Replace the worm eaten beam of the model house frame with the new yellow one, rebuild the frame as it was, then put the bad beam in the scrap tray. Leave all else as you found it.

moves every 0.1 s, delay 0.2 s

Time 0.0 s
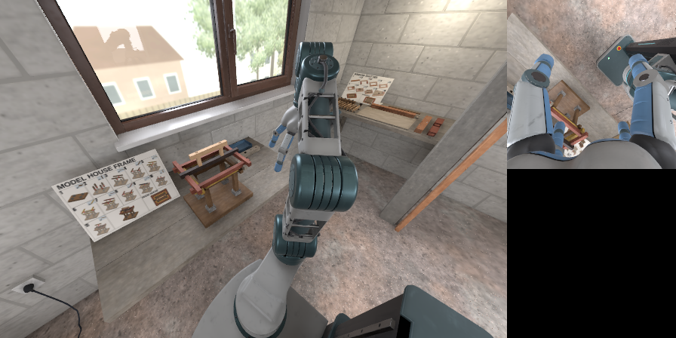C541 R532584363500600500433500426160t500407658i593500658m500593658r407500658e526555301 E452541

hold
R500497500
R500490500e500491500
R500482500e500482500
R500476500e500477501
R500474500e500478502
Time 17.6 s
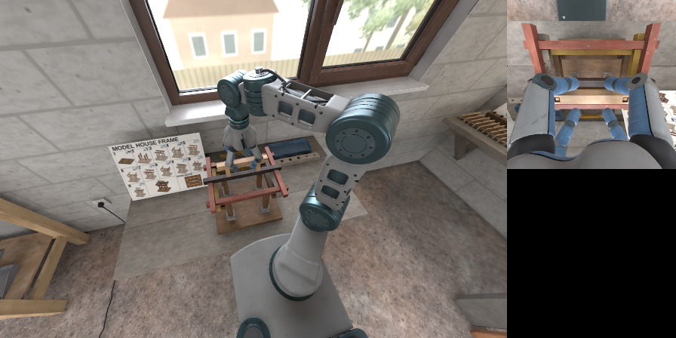C552 R488621352500600500415500552067t500457657i543500657m500543657r457500657e545550309 E486552

R500524499
R500522499
R499520500
R499517500
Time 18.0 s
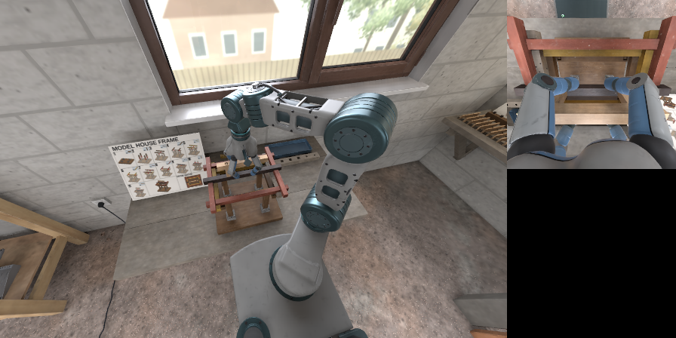C552 R488632351500600500415500552067t500457657i543500657m500543657r457500657e544550309 E486552

R500513500
R500509500
R500506500
R499504501
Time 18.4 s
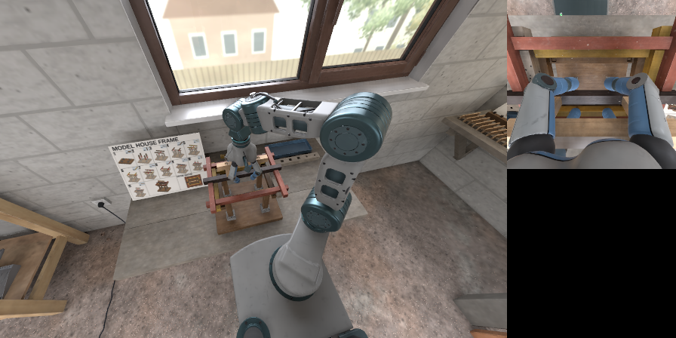C552 R488638351500600500415500552067t500457657i543500657m500543657r457500657e543551311 E486552

hold
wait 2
Rt500505500i495500500m500495500r505500500
hold
Rt500505500
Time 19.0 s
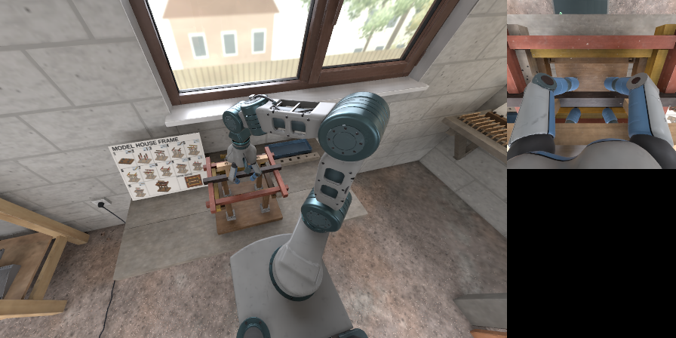C552 R488639352500600500415500552066t500458657i543500657m500543657r457500657e543551311 E486552

Rt500505500i495500500m500495500r505500500
Rt500505500
Rt500505500i496500500m500495500r504500500
Rt500505500i496500500m500495500r504500500
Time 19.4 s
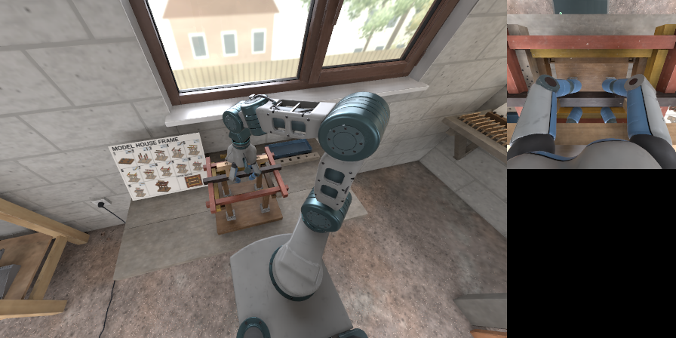C552 R488639352500600500415500552053t500465657i537500657m500537657r463500657e543551311 E486552

Rt500505500i496500500r504500500
Rt500505500i496500500m500495500r504500500
Rt500505500i496500500m500496500r504500500
Rt500499500i496500500m500496500r504500500
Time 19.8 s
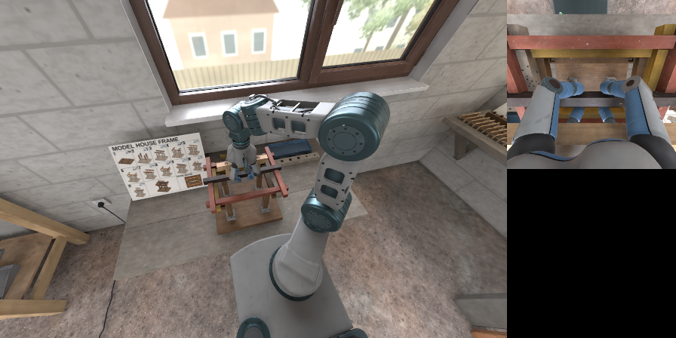C552 R488639352500600500415500552042t500471657i532500657m500532657r468500657e543551311 E486552

Rt500499500i496500500m500496500r504500500
Ri496500500m500496500r504500500
Ri499500500m500496500r504500500
R500500500i501500500m500496500r504500500
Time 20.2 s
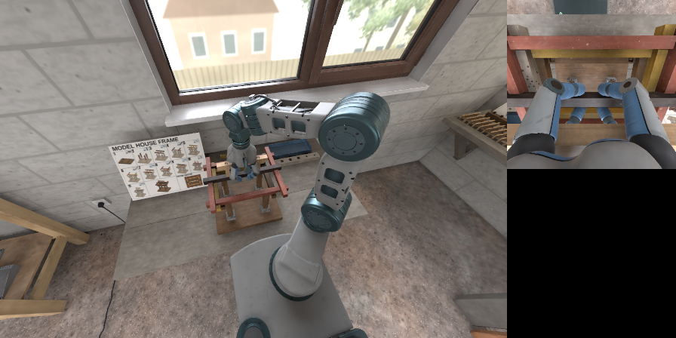C552 R488639352500600500415500552036t500471658i528500657m500527657r472500657e543551311 E486552

Rm500496500r504500500
Rm500495500r504500500
Rm500495500r504500500
Rm500501500r505500500
Rt500502499i497500499m500498499r502500499
R500499499t500506498i491500497m500492496r507500497
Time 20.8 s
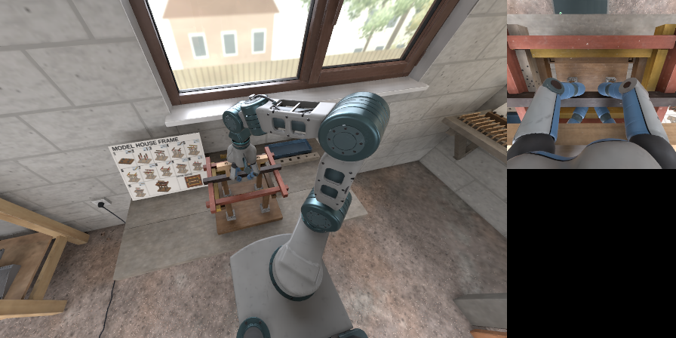C552 R488639352500600500415500552031t500471658i529500658m500521658r479500658e543551311 E486552

R500498499t500510496i485500494m500485493r512500493
R500495500t500507497i489500496m500489495r509500495
R500493500
R500491500t500505498
R499489500
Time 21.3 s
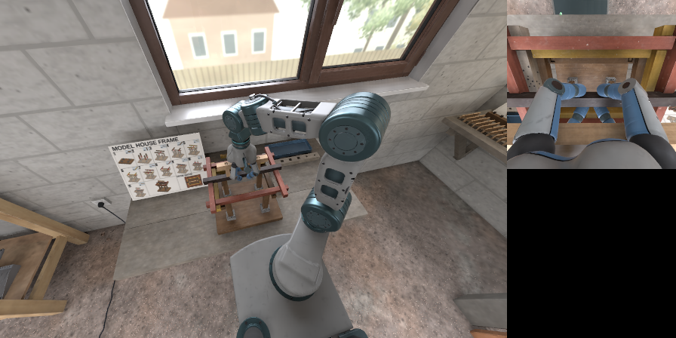C552 R488637352500600500415500552026t500474657i526500657m500519657r480500656e543551310 E486552

R499487500t500506498i489500496m500489495r510500496
R500487500t500507498i488500495m500487494r512500495
R501490499t500508497i486500494m500486493r513500494
R501493500
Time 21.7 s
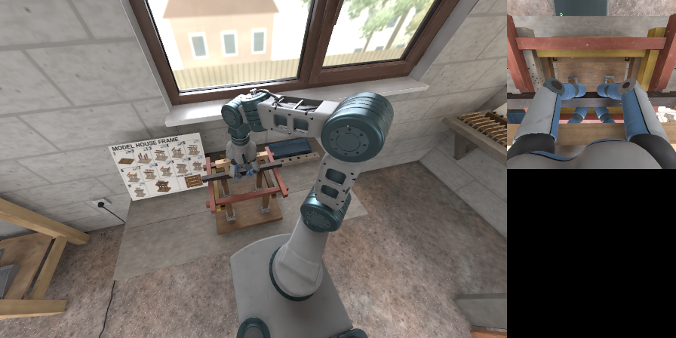C552 R488633351500600500415500552027t500474657i526500657m500519657r480500657e544550310 E486552

R500496500
hold
R500499500
hold
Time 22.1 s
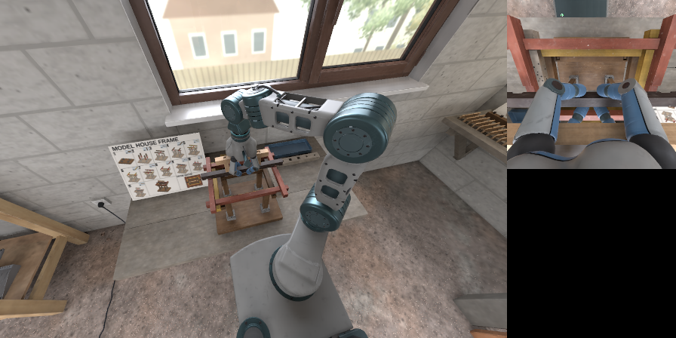C552 R488630351500600500415500552026t500474657i526500657m500519657r481500657e544550309 E486552

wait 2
R502500501
R505499503
R509499506
R513499508
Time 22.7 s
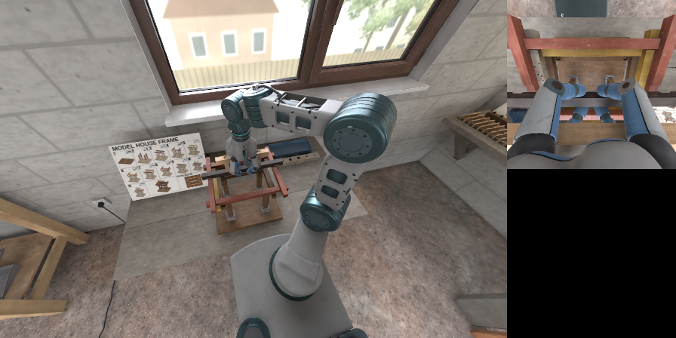C552 R489630352500600500415500552026t500474657i526500657m500519657r481500657e545550309 E486552

R518500511
R523499513
R528500517
R531500520
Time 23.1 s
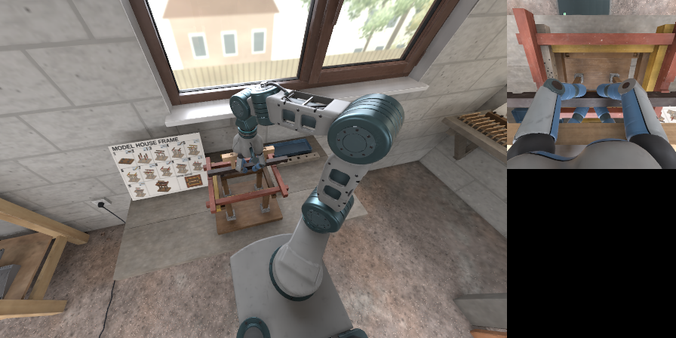C552 R496630356500600500415500552026t500474657i526500657m500519657r481500657e548550308 E486552

R534500522
R535499522
R535499521
R534499521
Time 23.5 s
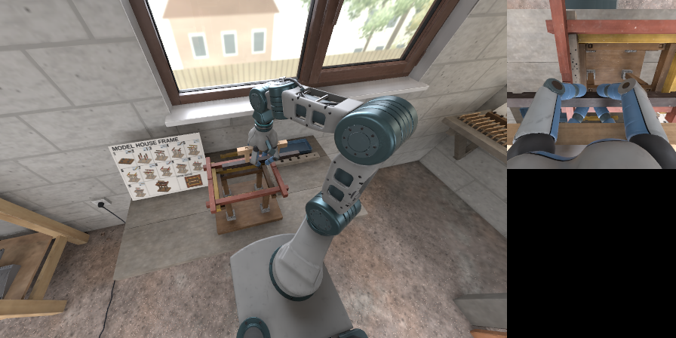C552 R510630365500600500415500552026t500474657i526500657m500519657r481500657e551550308 E486552

R534499521
R534500520
R535500520
R536499520
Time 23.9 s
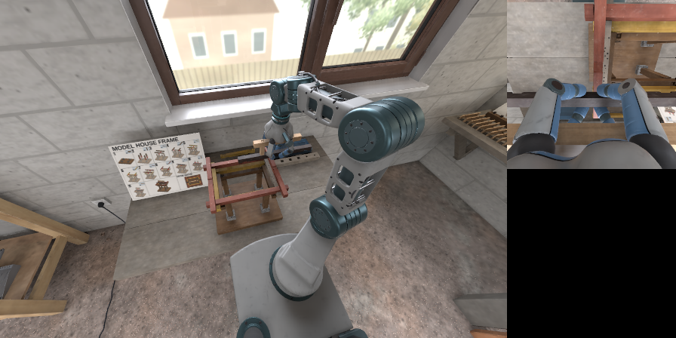C552 R525630374500600500415500552026t500474657i526500657m500519657r481500657e553551310 E486552

R535499521e509505511
R534499523
R535500523
R535502523
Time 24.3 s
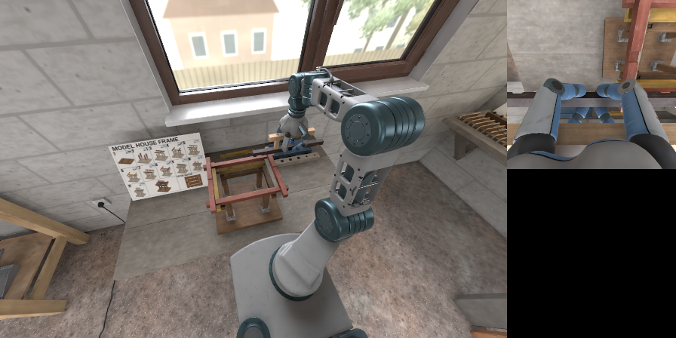C552 R540630383500600499415500552026t500474657i526500657m500519657r481500657e557553315 E486552

R535503522
R535503522
R534507521
R532513520
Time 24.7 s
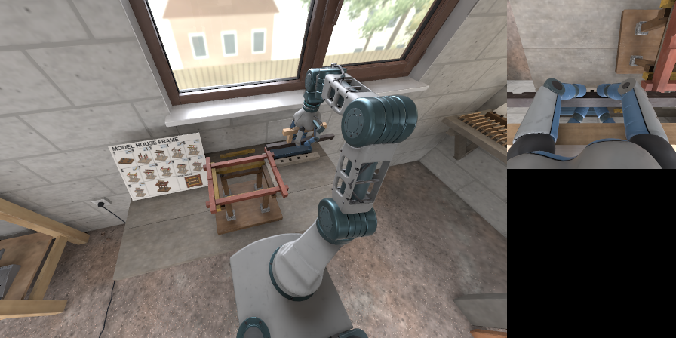C552 R555631393500600499415500552026t500474657i526500657m500519657r481500657e560555322 E486552

R529520519i486501494r513501493
R524526518
R519532516
R516537514i486501494r513501494
